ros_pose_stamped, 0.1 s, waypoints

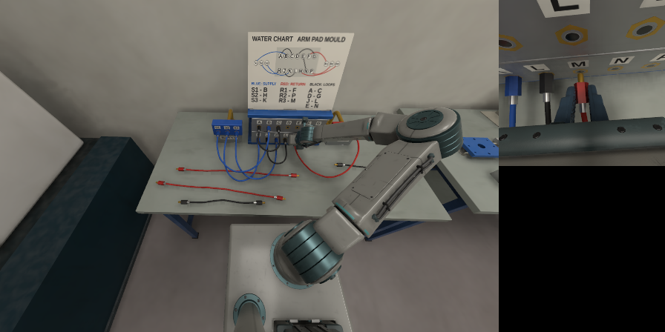R 621 -100 862, 57 -1 -82, -3 -100 0, 17. Base. Head 0 55. Camera -4 150 1539, 57 0 -82, 0 -100 0
pose: {position: {x: 0.6214, y: -0.1004, z: 0.8621}, orientation: {x: 0.955, y: -0.014, z: 0.298, w: 0.002}}
gripper: {position: 0.0168}
base: {forward: 0.0000, left: 0.0000, turn_left: 0.000}
head: {pan: -0.001, tilt: 0.961}

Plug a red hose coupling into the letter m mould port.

pose: {position: {x: 0.6267, y: -0.1008, z: 0.8619}, orientation: {x: 0.955, y: -0.010, z: 0.298, w: 0.001}}
gripper: {position: 0.0002}
base: {forward: -0.0002, left: 0.0000, turn_left: 0.000}
head: {pan: -0.002, tilt: 0.947}
